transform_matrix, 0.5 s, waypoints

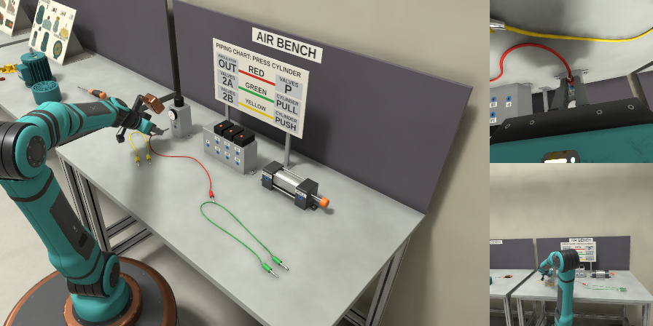R 465 321 55, 73 16 -67, -21 98 0, 13. Camera -26 -980 893, 46 66 -59, 83 -56 1
matrix: -0.651 -0.213 0.729 0.465 -0.143 0.977 0.157 0.321 -0.746 -0.002 -0.666 0.055; gripper: 0.013

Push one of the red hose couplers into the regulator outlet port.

matrix: -0.650 -0.212 0.729 0.477 -0.143 0.977 0.157 0.319 -0.746 -0.002 -0.666 0.055; gripper: 0.000
